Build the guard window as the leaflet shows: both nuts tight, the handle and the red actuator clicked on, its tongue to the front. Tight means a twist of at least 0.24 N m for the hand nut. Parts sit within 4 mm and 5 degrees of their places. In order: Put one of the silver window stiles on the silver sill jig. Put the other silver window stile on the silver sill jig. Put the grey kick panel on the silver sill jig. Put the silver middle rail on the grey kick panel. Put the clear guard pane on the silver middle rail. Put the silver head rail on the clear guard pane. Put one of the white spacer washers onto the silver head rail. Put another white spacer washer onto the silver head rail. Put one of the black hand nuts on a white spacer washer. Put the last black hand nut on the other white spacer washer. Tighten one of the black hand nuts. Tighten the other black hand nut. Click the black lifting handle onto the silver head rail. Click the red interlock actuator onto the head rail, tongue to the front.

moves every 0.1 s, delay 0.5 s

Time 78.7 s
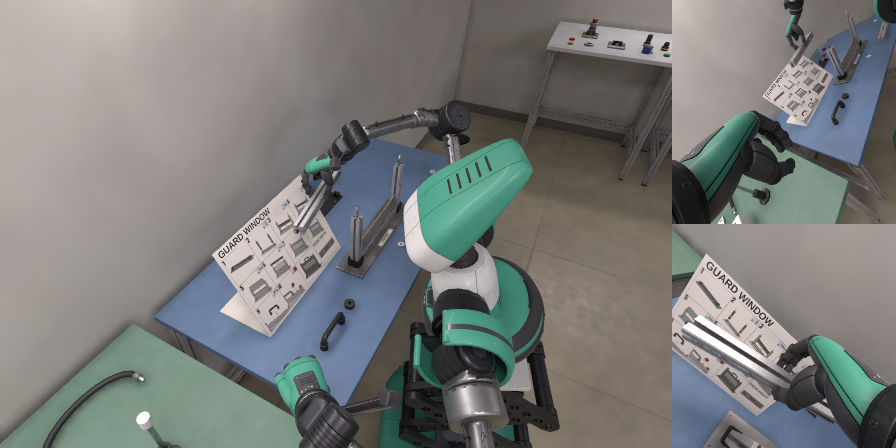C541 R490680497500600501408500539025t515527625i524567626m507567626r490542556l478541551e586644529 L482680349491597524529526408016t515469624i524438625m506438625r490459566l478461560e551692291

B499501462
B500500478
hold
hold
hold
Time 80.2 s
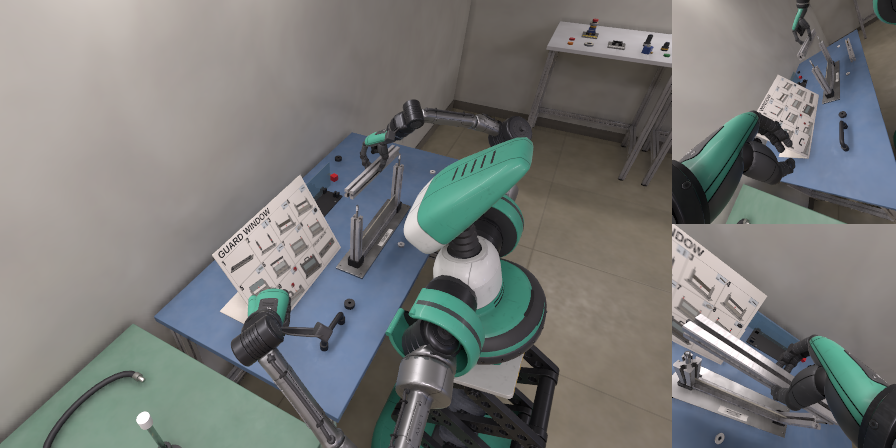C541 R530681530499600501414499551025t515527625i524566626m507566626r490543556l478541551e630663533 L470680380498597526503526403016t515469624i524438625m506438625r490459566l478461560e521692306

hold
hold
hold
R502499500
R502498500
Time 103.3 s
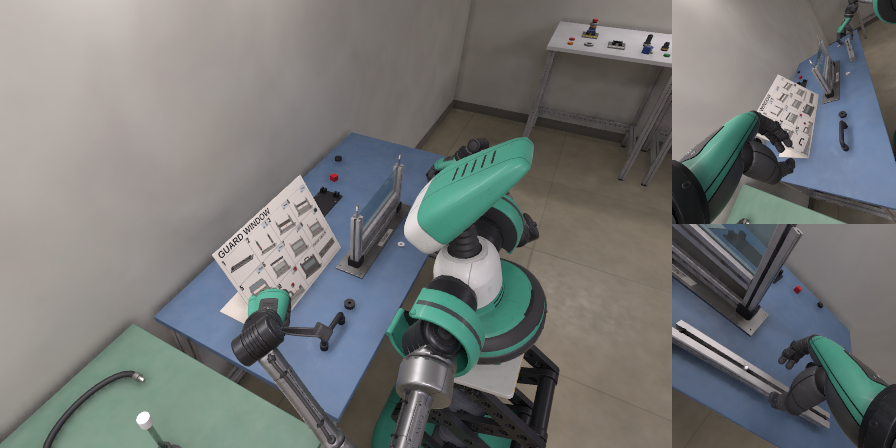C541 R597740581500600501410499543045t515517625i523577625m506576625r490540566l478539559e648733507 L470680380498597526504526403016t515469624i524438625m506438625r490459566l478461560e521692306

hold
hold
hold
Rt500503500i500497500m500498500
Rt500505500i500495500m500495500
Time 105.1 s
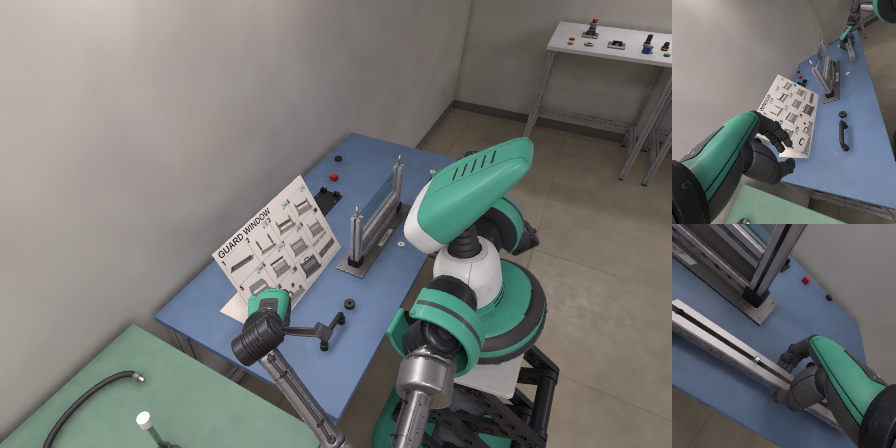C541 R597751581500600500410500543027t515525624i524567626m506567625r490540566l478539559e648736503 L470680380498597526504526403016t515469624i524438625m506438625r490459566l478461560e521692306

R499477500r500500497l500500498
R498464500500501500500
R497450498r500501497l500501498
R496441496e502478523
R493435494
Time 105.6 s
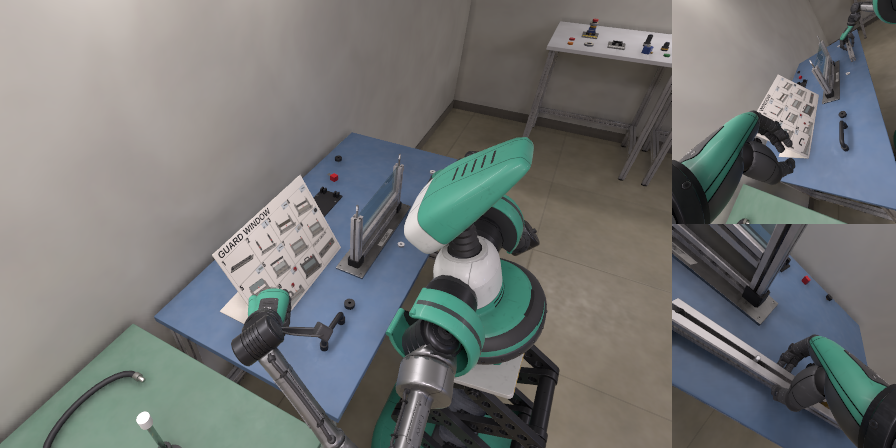C541 R597751581500600500410500543025t515527624i524567625m506567625r490540562l479540556e648736503 L470680380498597526504526403016t515469624i524438625m506438625r490459566l478461560e521692306

R490435492t502519494r500501498l500501498
R486436489
R481439485
R475443481500500500500r500502499
R470447477
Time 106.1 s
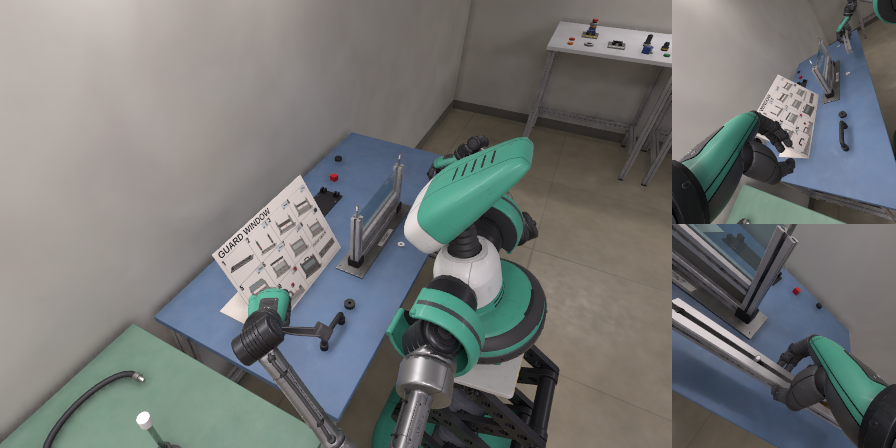C541 R595729580500600500410500544025t515527624i524567625m506567625r490541558l478541553e648728513 L470680380498597526504526403016t515469624i524438625m506438625r490459566l478461560e520692306

R465454473500501500500
R461460469
R457467465500501500500
R454473463
R451481462500501501500
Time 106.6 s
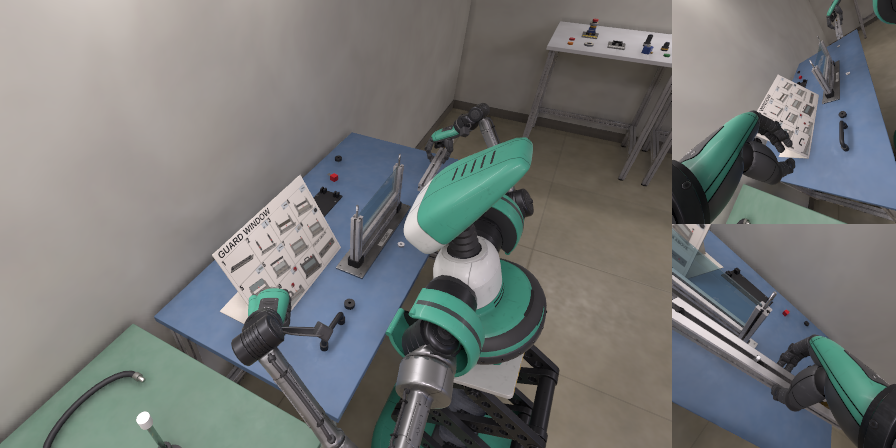C541 R586699573500600500410500544025t515527624i524567625m506567625r490542556l478542551e644713526 L470680380498597526504526403016t515469624i524438625m506438625r490459566l478461560e520692306

R449487462500502501500
R449493461
R450497461
R453503463500501501500
R458507468
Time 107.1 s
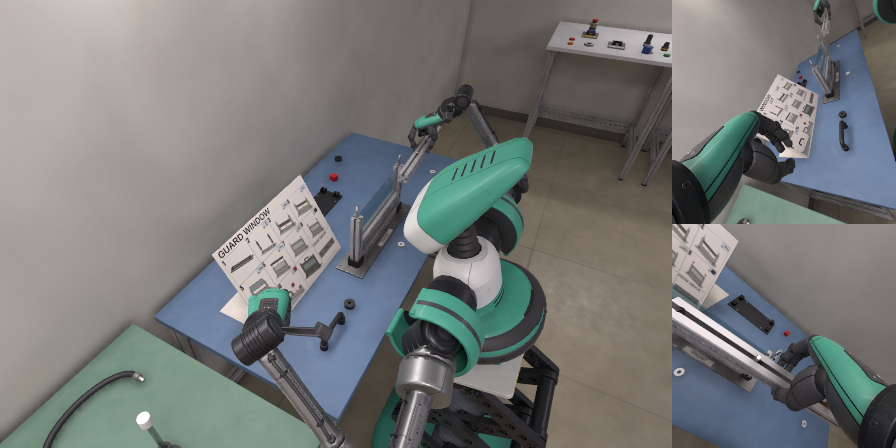C541 R565682556500600501411500545025t516527624i524567625m506567625r490543556l478542551e638696534 L470680380498597526504526403016t515469624i524438625m506438625r490459566l478461560e520692306

R470508477
R482506486
R492503494
hold
hold
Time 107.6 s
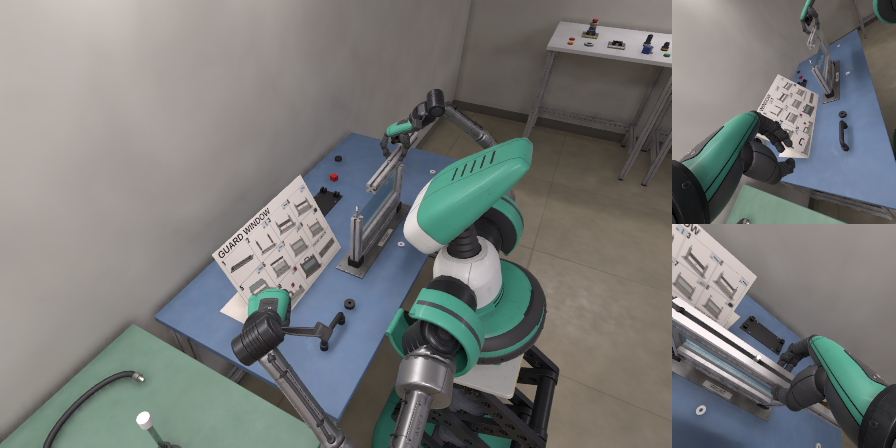C541 R540680537501600501412500548025t516527624i524567625m506567625r490543556l478542551e630679537 L470680380498597526504526403016t515469624i524438625m506438625r490459566l478461560e520692306

hold
R501502500
R501506500
R500506501
R500505501
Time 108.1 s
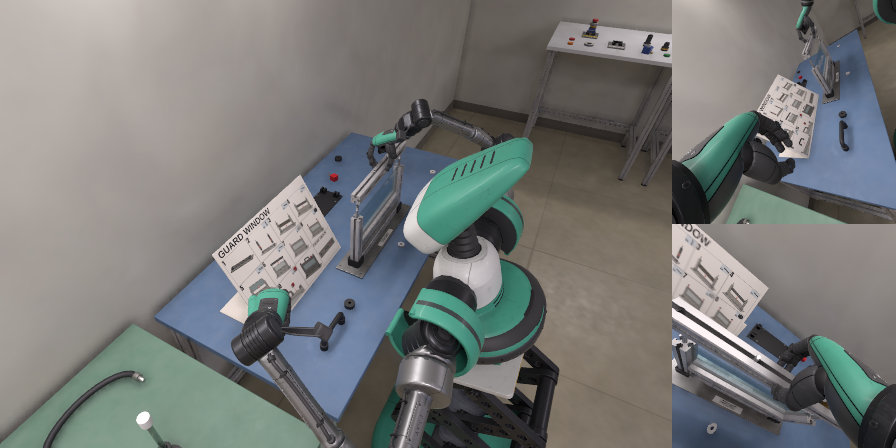C541 R533683532500600501412499548025t516527624i524567625m506567625r490543556l478542551e628676538 L470680380498597526503526403016t515469624i524438625m506438625r490459566l478461560e520692306

R500505500
R501507499
R501509499
R500510500
R500508500
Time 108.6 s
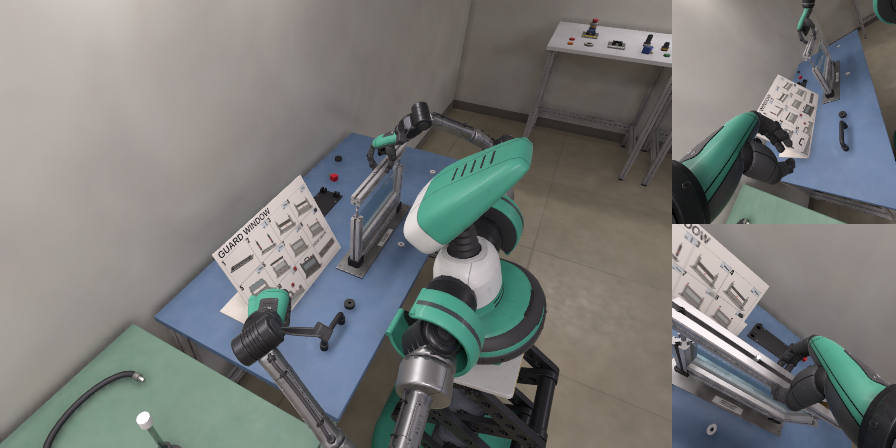C541 R533685532500600501412499548025t516527624i524567625m506567625r490543556l478542551e628677538 L470680380498597526504526403016t515469624i524438625m506438625r490459566l478461560e520692306

R500506500
hold
hold
hold
R501506499
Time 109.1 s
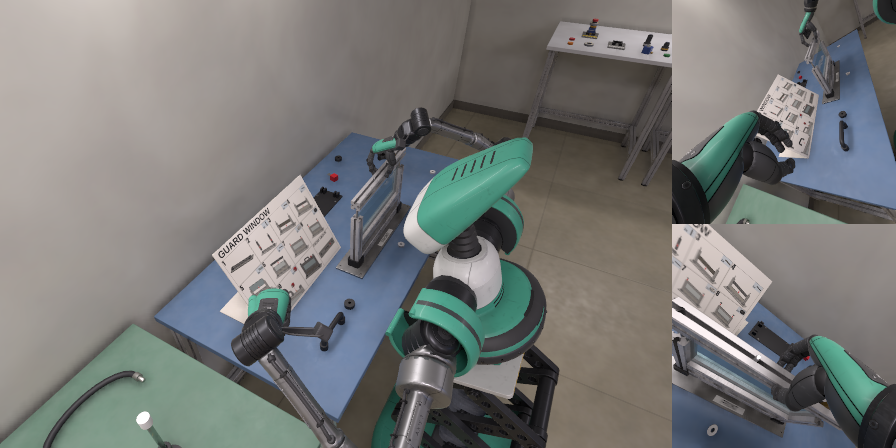C541 R533690532500600501412499548025t516527624i524567625m506567625r490543556l478542551e629680538 L470680380498597526504526403016t515469624i524438625m506438625r490459566l478461560e520692306

R501513499
R501517499
R500514499
R500510499
R500507500
R500503500
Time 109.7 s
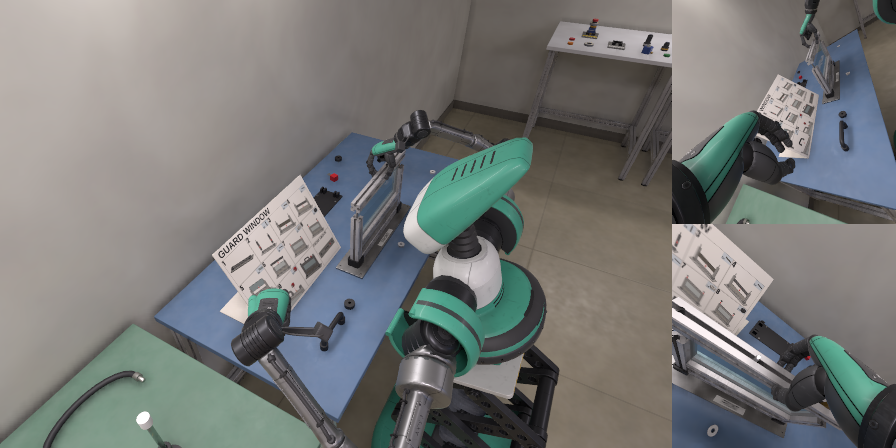C541 R533693532500600501412499548025t516527624i524567625m506567625r490543556l478542551e630682538 L470680380498597526504526403016t515469624i524438625m506438625r490459566l478461560e520692306

hold
hold
R500500500t501509498i499494499m500495498
Rt500499500i500499500m500499500
Ri500501500m500501500
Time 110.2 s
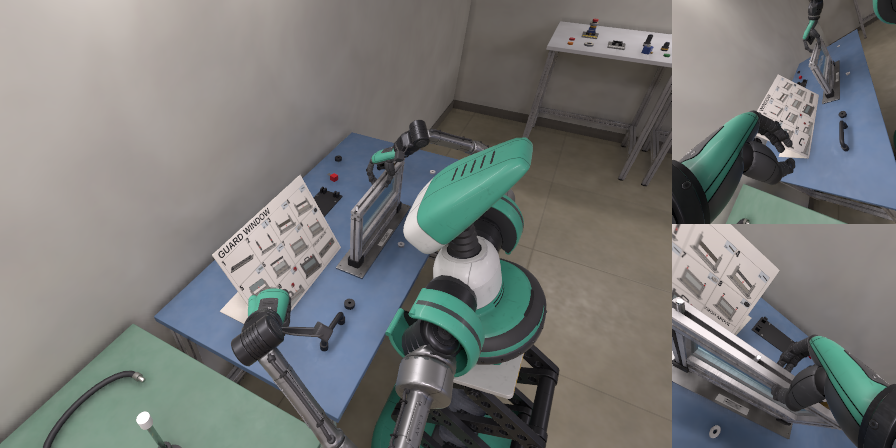C541 R533699532500600501412499548025t516527624i524567625m506567625r490543556l478542551e631685537 L470680380498597526504526403016t515469624i524438625m506438625r490459566l478461560e520692306

Rt500499500i500502500m500502500
Rt500499500i500503500m500503500
Rt500498500i500503500m500503500
Rt500493500i500506500m500506500r500498504l500499503
Rt500494500
Rr500498507l501498506
Rl500499504
Rl500500503
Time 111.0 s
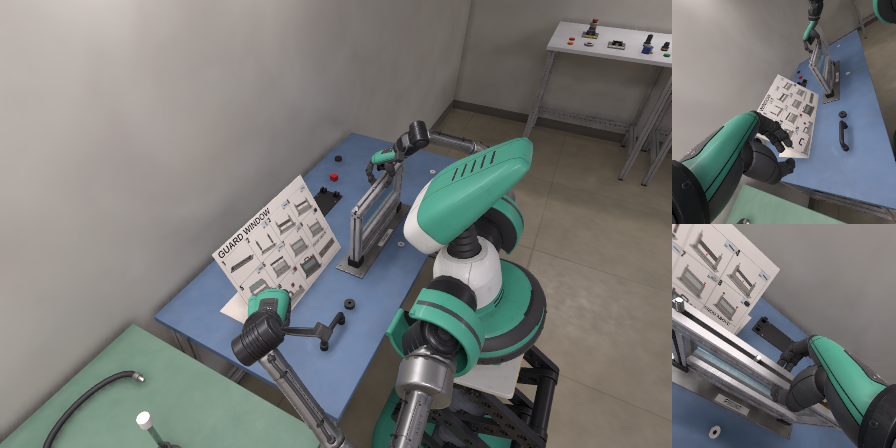C541 R533699532500600501412499548030t515524624i524570626m507570625r490543556l478542551e631685537 L470680380498597526504526403016t515469624i524438625m506438625r490459566l478461560e520692306

Rr500500502l500500502
R500497500r500500502
R501493499
R502486500501498501500r500500502l501500501
R504480503501493502500
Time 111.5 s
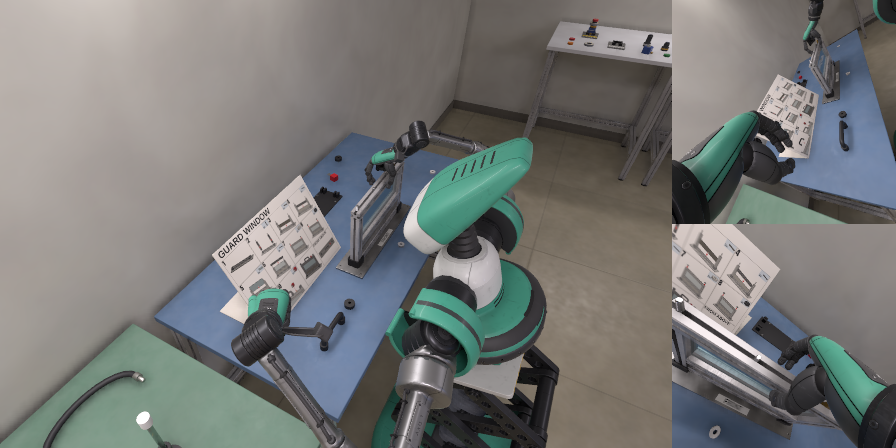C541 R533699532500600501412499548042t515518624i524575626m507575625r490541563l478540557e631685537 L470680380498597526504526403016t515469624i524438625m506438625r490459566l478461560e520692306

R507477505501485504500
R511480506502477506500l500499501
R516484506502472507500e514523494
R520487505501470508500e515522492
R523487503500469508500e513520492
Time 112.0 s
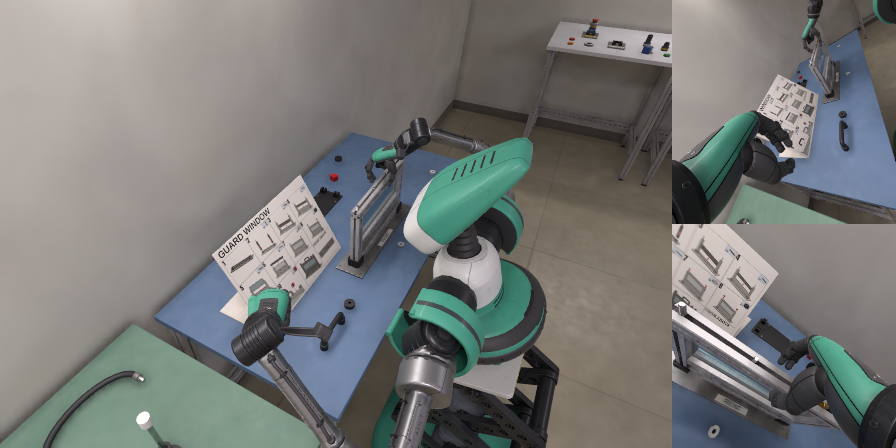C541 R534694532498600502410498544042t515518624i524575626m507575625r490541566l479540559e631685537 L470680380498597526504526403016t515469624i524438625m506438625r490459566l478461560e520692306

R526488500499469508500
R529486499499470507500
R533487498498471507500
R531489497498475506500
R523493498498482504500
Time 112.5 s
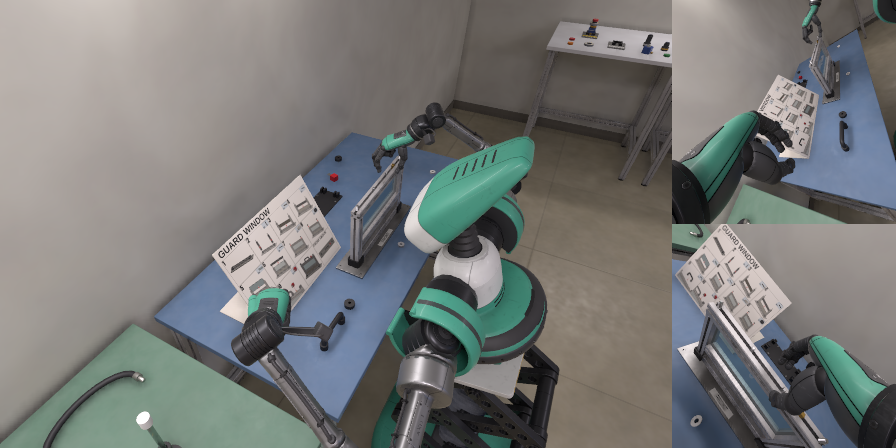C541 R542686535486599500401486499042t515518624i524575626m507575625r490541566l479539560e638694534 L470680380498597526504526403016t515469624i524438625m506438625r490459566l478461560e521692306

R513496499499489501500
hold
R501499499
hold
hold
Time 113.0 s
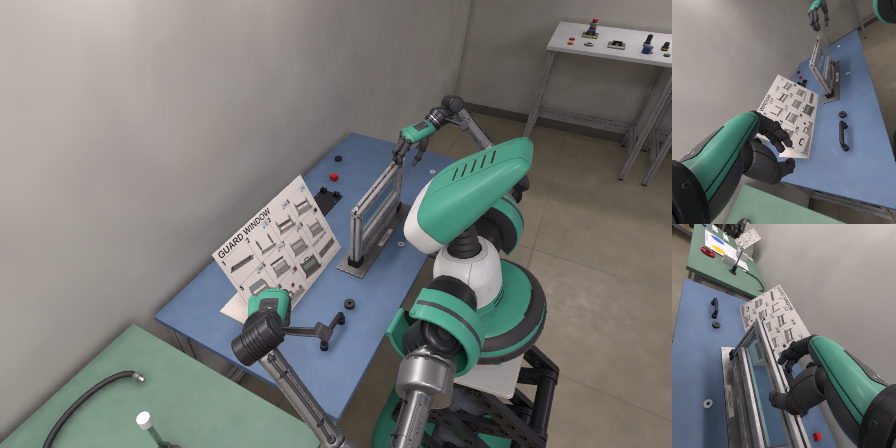C541 R556681533476596490414474457042t515518624i524575626m507575625r490541566l479539560e640701532 L470680380498597526503526403016t515469624i524438625m506438625r490459566l478461560e521692306

hold
B500497500
B499491502
B498484505
B497478507
B497471509
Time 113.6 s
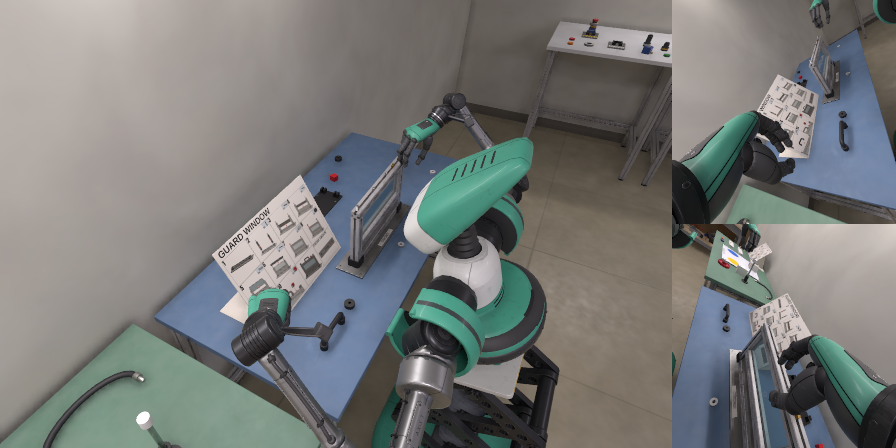C541 R557680533477597488415474453042t515518624i524575626m507575625r490541566l479539560e639701532 L470680380498597526504526403016t515469624i524438625m506438625r490459566l478461560e521692306

B496465511
B496459513
B495454514
B495449516
B494445517
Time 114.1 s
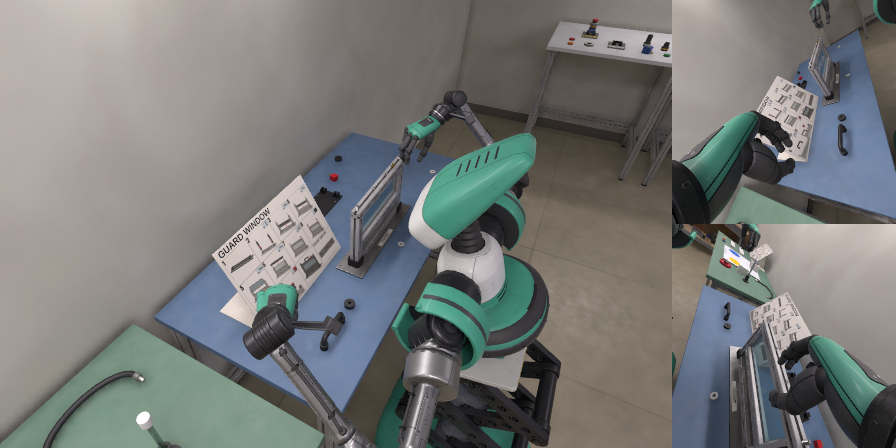C541 R560680539477597488416474452042t515518624i524575626m507575625r490541566l479539560e642701540 L475680385498597526505526404016t515469624i524438625m506438625r490459566l478461560e528692312

B494442518
B493439519
B494437520
B494435520
B494434520
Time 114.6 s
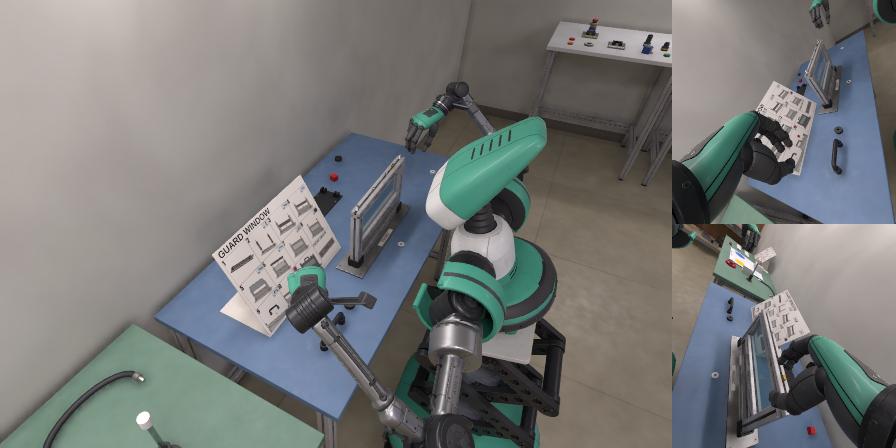C541 R567680557478597487419474448042t515518624i524575626m507575625r490541566l479539560e649701562 L490680398496597526510526404016t515469624i524438625m506438625r490459566l478461560e546692328

B493434520
B493435520
B493437519
B494439519
B494442518
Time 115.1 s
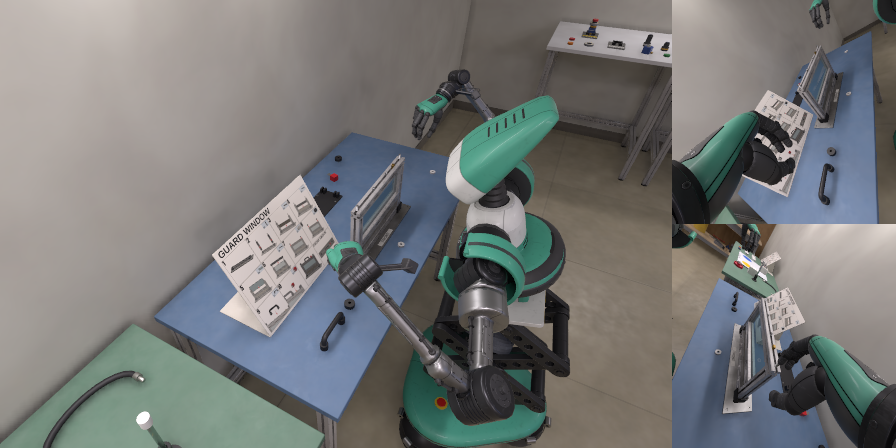C541 R575680581479597485423474442042t515518624i524575626m507575625r490541566l479539560e657701592 L510680418495597525517526405016t515469624i524438625m506438625r490459566l478461560e570692352

B494445517
B495449516
B495454514
B496460512
B496466511
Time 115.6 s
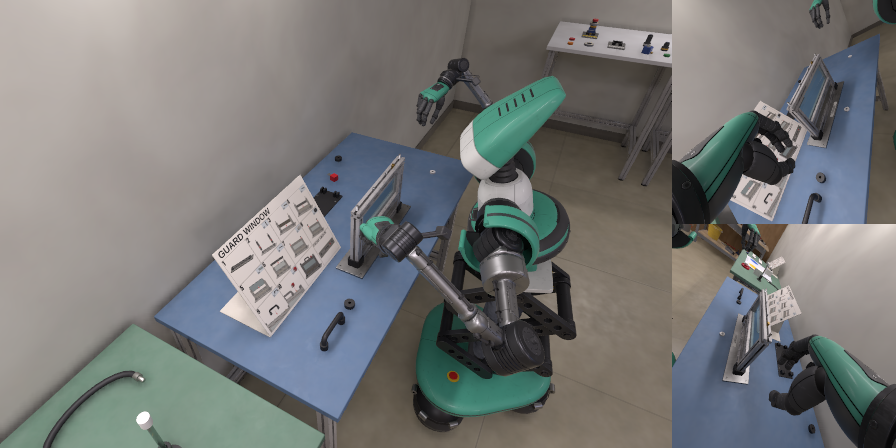C541 R582680606480597484427474437042t515518624i524575626m507575625r490541566l479539560e662701622 L528680438493597525523526406016t515469624i524438625m506438625r490459566l478461560e592692376

B497472509
B497478507
B498484504
B499491503
hold
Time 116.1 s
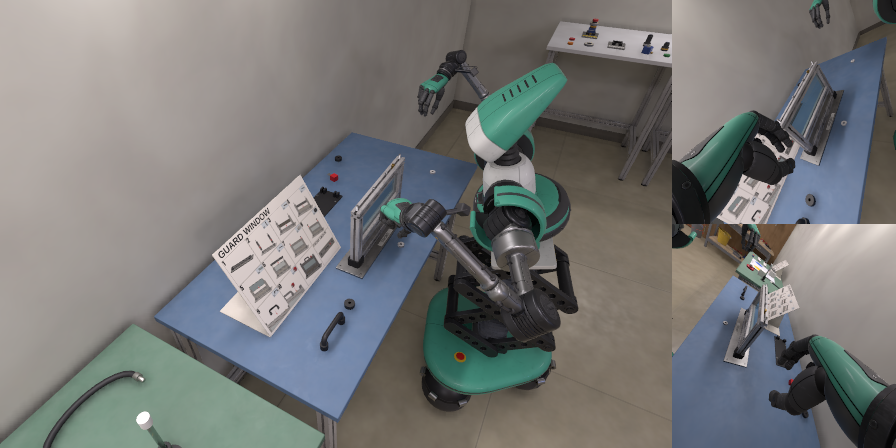C541 R585680624480597483430474434042t515518624i524575626m507575625r490541566l479539560e665701644 L539680454492597524528526407016t515469624i524438625m506438625r490459566l478461560e607692395

hold
hold
hold
hold
hold
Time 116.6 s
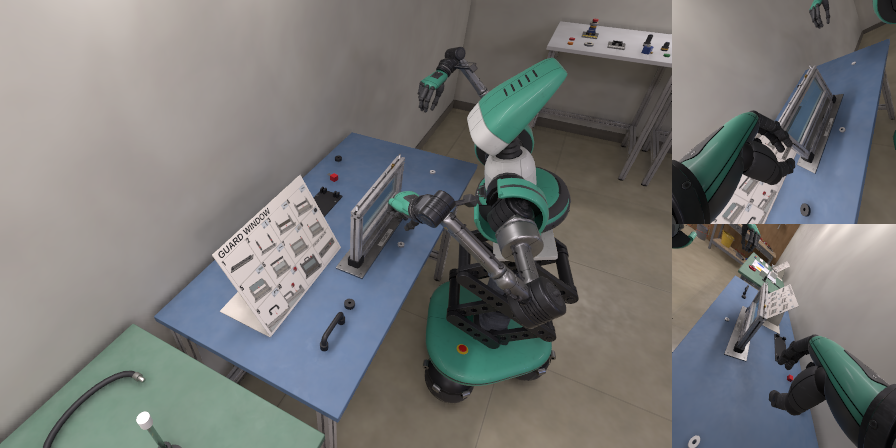C541 R586680630481597482431474433042t515518624i524575626m507575625r490541566l479539560e666701650 L543680459491597524529526408016t515469624i524438625m506438625r490459566l478461560e611692401

hold
hold
Lt500501501i500498501
Lt500510502i499487503m500506496
Lt500525502i497472502m499518477
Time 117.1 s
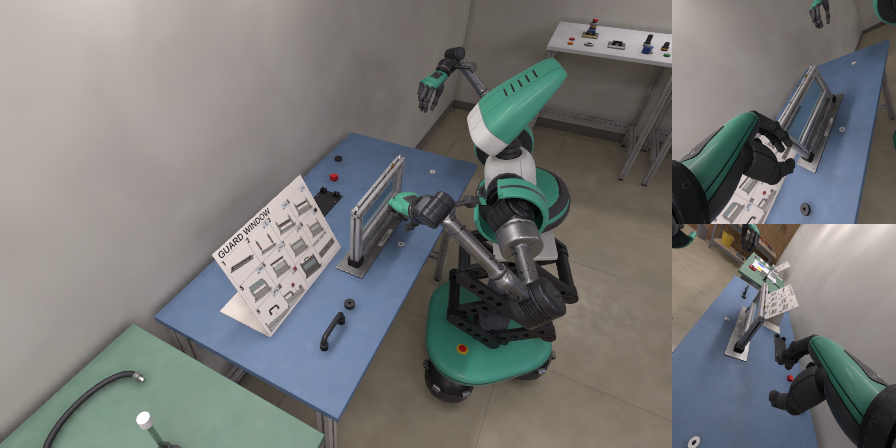C541 R586680629481597483431474433042t515518624i524575626m507575625r490541566l479539560e666701650 L543680459491597524529526408016t515469624i524438625m506438625r490459566l478461560e611692401

Lt501536500i494464499m500518461
Lt500534497i494470496m500511461
Li494483496m501501473
Lm501500488
Lt500503499
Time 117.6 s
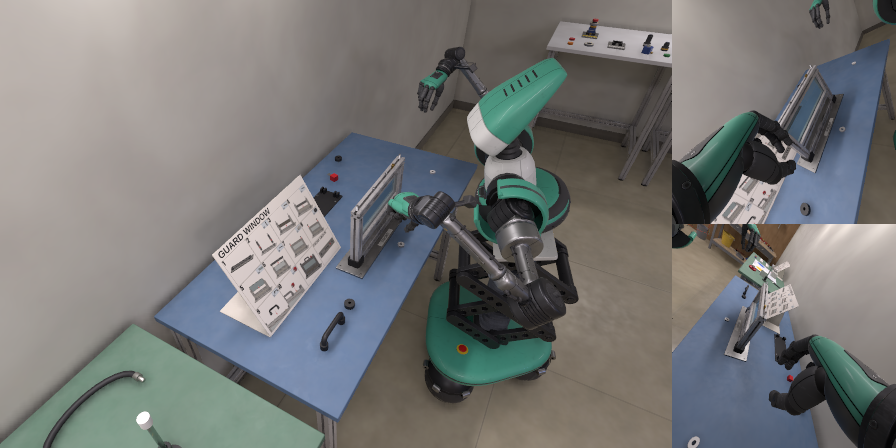C541 R586680629481597483431474433042t515518624i524575626m507575625r490541566l479539560e666701650 L543680458491597524529526408028t515478626i523424628m506446618r490459566l478461560e611692401

Lm500500498
L501502504500501500500t501495501i500505501
L503505511499502500500t501489501i500511501
L505513524497505499500t500486501i500512501
L508521538495508499500t500487497i500508499
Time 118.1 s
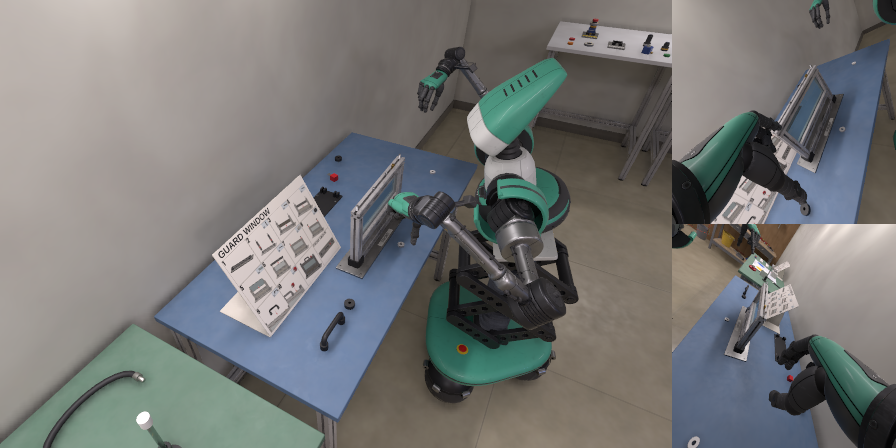C541 R586680629481597483431474433042t515518624i524575626m507575625r490541566l479539560e666701650 L543680458491597524529526408071t514512623i515396624m506457576r490459566l478461560e611692401

L511528549494510498500t500489491i500508491
L512531553494511499500t501487483i500510485
L511534554494512499500i501510483
L510536553495512499500t500489490i501510489
L510539551495511499500t500496497i501503496
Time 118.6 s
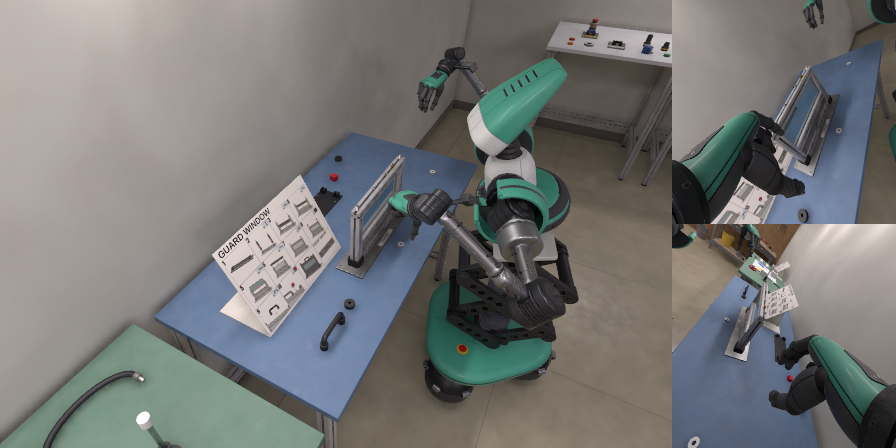C541 R586680629481597483431474433042t515518624i524575626m507575625r490541566l479539560e666701650 L544685467494598521523522405050t515498624i515409626m506457574r490459566l478461560e610691401

L509542549495511500500t500496499i500504500
L508545546495510501500i500502500
L506548542495509501500t500493498i501508497m500500498r500500498l501499498
L505552536496508501500t500499500i500501500m501500500r500501500l501500500e467499516
L504556531497507501500t501496499i501506499m500500499r500500499l500500499
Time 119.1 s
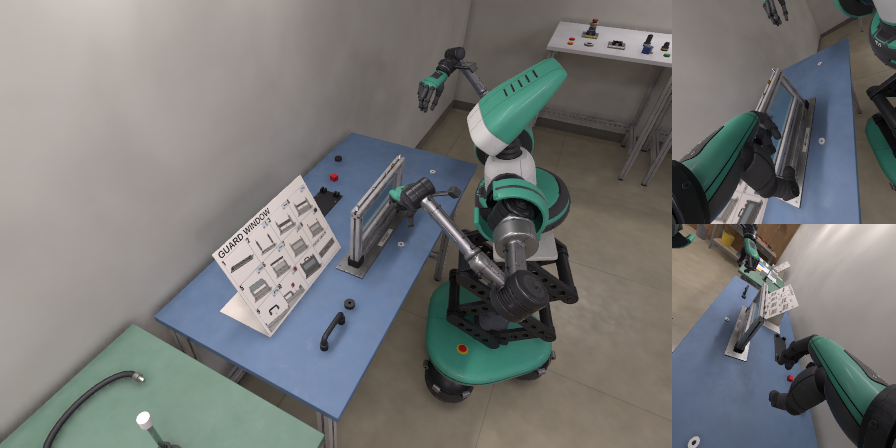C541 R586680629481597483431474432042t515518624i524575626m507575625r490541566l479539560e666701650 L550703493499599511504511401025t516481607i516425607m506457574r490459566l478461560e598687403

L503557524498506501500t500502501i499497502m500500501r500500501l500500501
L502558517498504501500
L500550510499502501500
L500536505500501501500t500501500i500499500
L500520502
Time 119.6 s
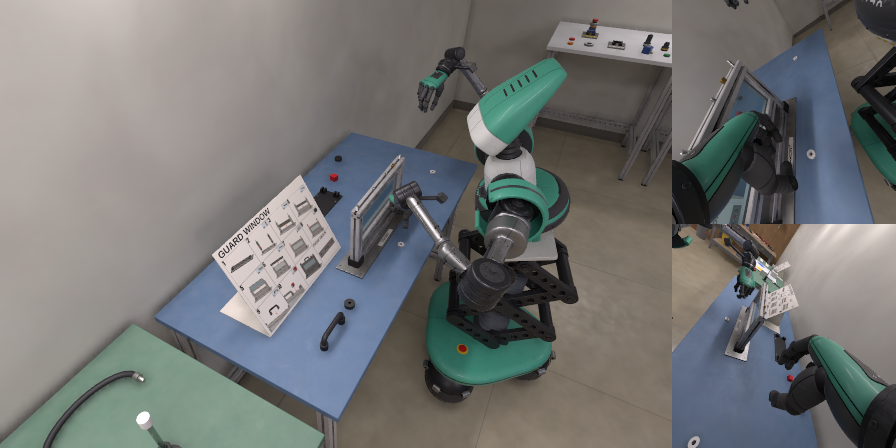C541 R586680629481597483431474432042t515518624i524575626m507575625r490541566l479539560e666701650 L553728513500600502489502401019t516477606i517429607m507457574r490460566l479461559e580686411

L500509500
hold
hold
hold
hold
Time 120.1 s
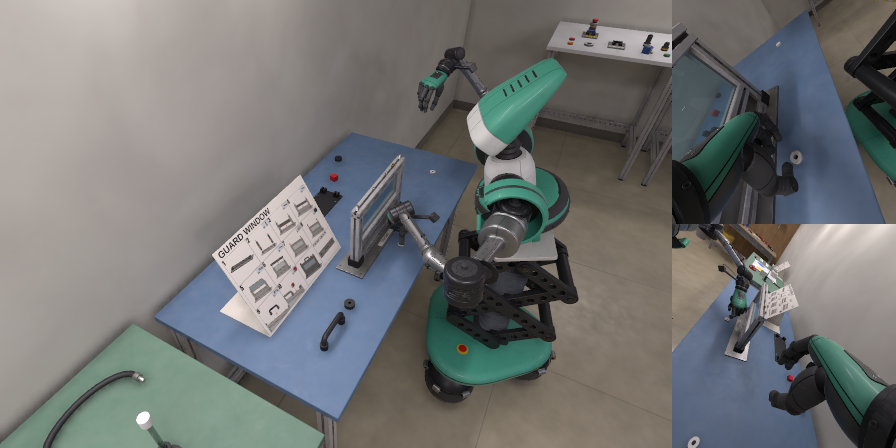C541 R586680629481597483431474433042t515518624i524575626m507575625r490541566l479539560e666701650 L553750518500600500484500401022t516478606i517427608m506457574r490460566l479461559e573691416

hold
L500505500
L500512501e497500503
L499520501499500500500
L498522501
L500519500
L500511500
hold
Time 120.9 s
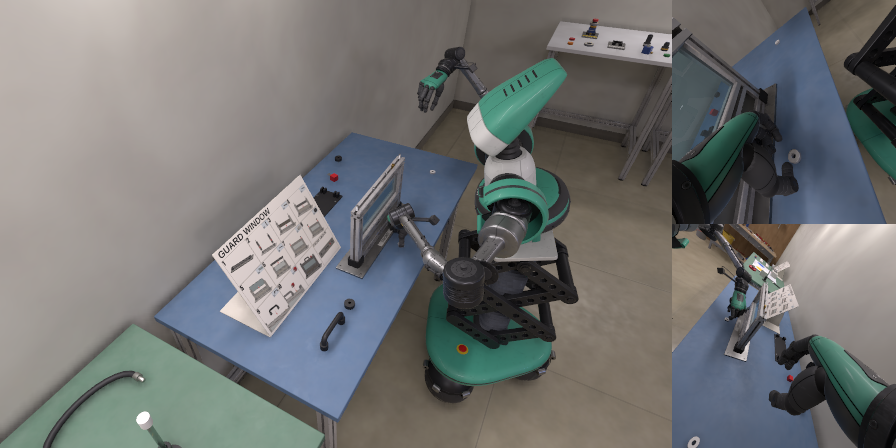C541 R586680629481597483431474433042t515518624i524575626m507575625r490541566l479539560e666701650 L553752518499600500484500401022t516479606i517427608m506457574r490460566l479461559e573692416

hold
hold
Lt500497500i500503500
Lt501495500i501505500
hold
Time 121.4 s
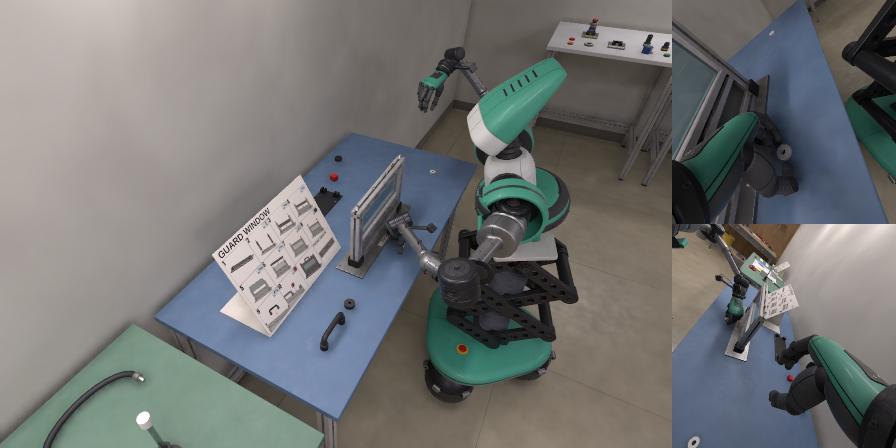C541 R586680629481597483431474433042t515518624i524575626m507575625r490541566l479539560e666701650 L552760519499600499484499401021t516479606i517428607m506457574r490460566l479461559e571693417

Li501504501
Li500504501
Lt500499500i500504501
Lt500498500i500505500
Lt500496500i500505500
Lt500499500i500501500
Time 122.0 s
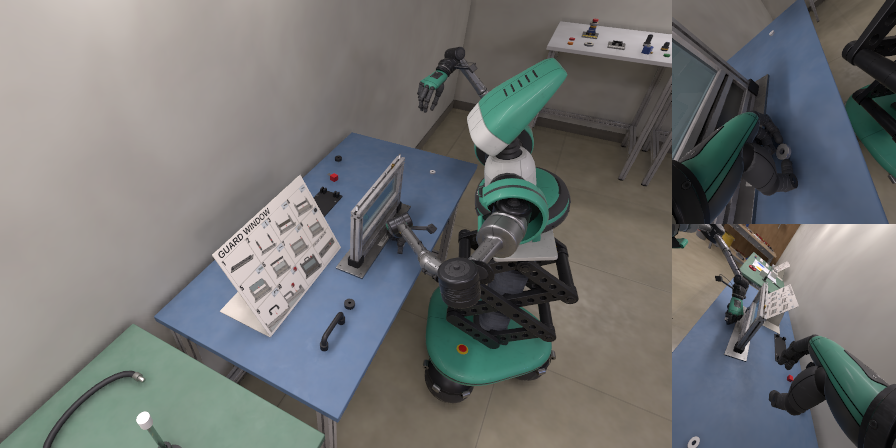C541 R586680629481597483431474433042t515518624i524575626m507575625r490541566l479539560e666701650 L553760519499600499484499401014t517474606i518433607m506457574r490460566l479461559e571693417

Lt500498499i500502499m500500499r500500499
Lt501496498i501504498m500500497r500500497l500500497
Lt501494497i501505497l501500497
Lm500500497r500500497
L500497500t500494498i501507498m500500497r500500497l501499498
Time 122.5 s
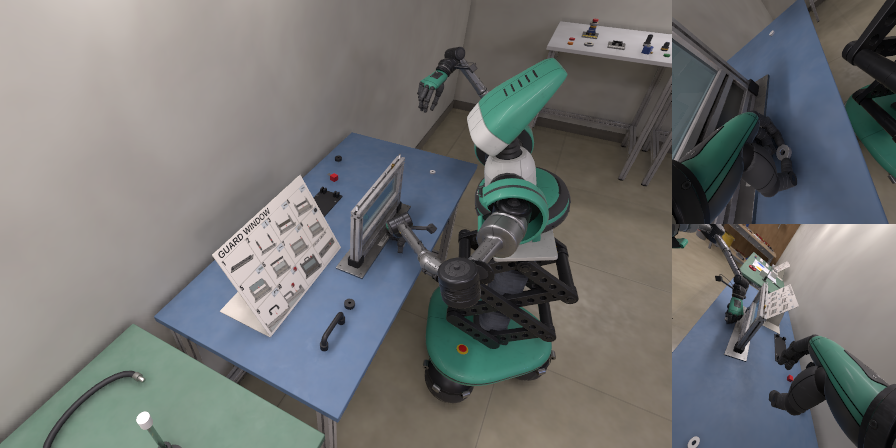C541 R586680629481597483431474433042t515518624i524575626m507575625r490541566l479539560e666701650 L553760519499600499484499401010t517472607i518437608m506457574r490460566l479461559e571693417

L500492500m500500497l501499498
L501480500m500500497r500500497l500500498
L502467500i501508497m500500497r500500497l500500498
L503453499500499500500
L504445498m500500497r500499497l500499498
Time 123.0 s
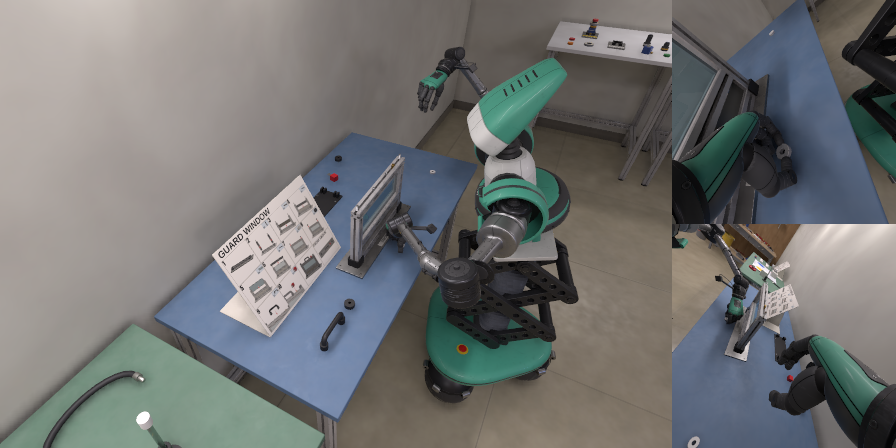C541 R586680629481597483431474433042t515518624i524575626m507575625r490541566l479539560e666701650 L553760519499600499484499401009t518471606i518436607m506456570r490460562l479460556e572693417

L506440497500497500500e508482494
L509438496500496500500
L512438494500494499500m500499498r500499499l500499499
L514439493500493499500
L515440490500490499500
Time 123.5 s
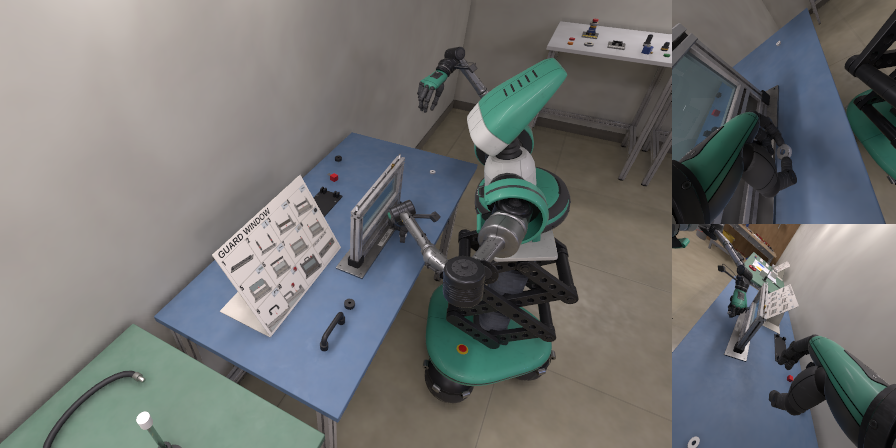C541 R586680629481597483431474433042t515518624i524575626m507575625r490541566l479539560e666701650 L554742518499600499485499401009t518471607i518437608m506456566r490460559l479460553e574689415

L515440488499487499500r500499499l500500499
L512443485499482499500
L507446482500477499500
L495454479500472499500e513490494
L483463477500469499500
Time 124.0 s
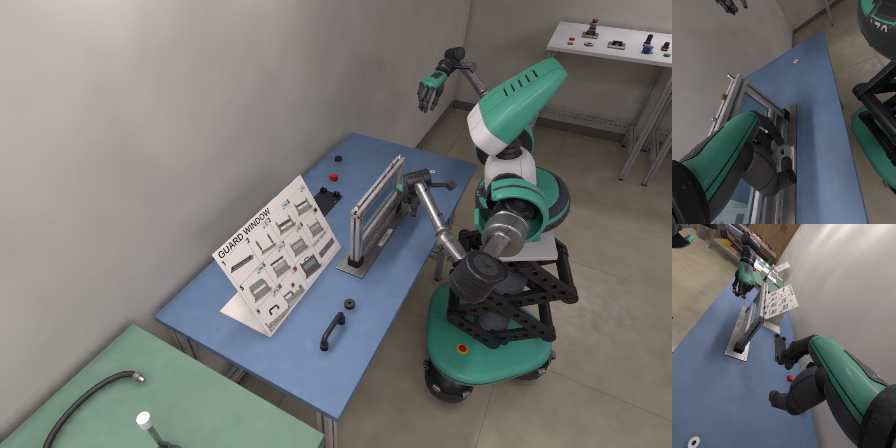C541 R586680629481597483431474433042t515518624i524575626m507575625r490541566l479539560e666701650 L560711515499600500497500400010t518471607i518437608m506455563r490458557l478458551e579682412

L467476478500468500500
L455487480499469500500
L445496483499472500500
L439502486499475500500
L437508489500478500500
